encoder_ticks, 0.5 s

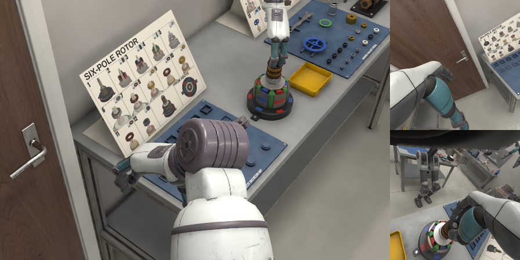R joints 130 61 -107 79 133 -94 -101, 685 -433 198, 0 -1 -100, -46 89 -1, 28, tips 22 34 153, 34 81 154, 9 84 155. L joints 122 75 -59 122 -96 95 -135, 585 357 437, 0 0 -100, -100 0 0, 119, tips 21 14 152, 30 -130 154, 6 -130 154. Torso joints 450. Camera 219 851 1242, 36 -60 -72, -86 -51 0
3522,2744,832,2944,3561,979,903,28,22,34,153,34,81,154,9,84,155,3439,2898,1377,3439,956,3129,514,119,21,14,152,30,-130,154,6,-130,154,450

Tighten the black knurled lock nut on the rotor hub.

3582,2911,803,3158,3399,1371,1546,13,25,62,144,32,68,150,8,68,149,3438,2896,1376,3439,954,3129,515,119,21,13,152,30,-130,154,6,-130,154,450
